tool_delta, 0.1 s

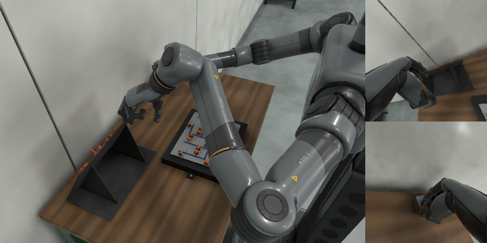R -106 796 1084, -1 100 1, -48 -1 88, 5, tips 17 35 123, 25 58 125, 6 56 124, -13 41 58. L -111 542 567, 0 100 0, 100 0 -7, 52, tips 17 -13 124, 27 -81 125, 6 -81 125, -13 -40 66. Base. Camera 836, -1 70 71, 100 1 0

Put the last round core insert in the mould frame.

R500500499500500500495t502521492i499489495m500489494r500501498 L500500500500500500500t500500500i500499500m500499500r500500500 B500500500
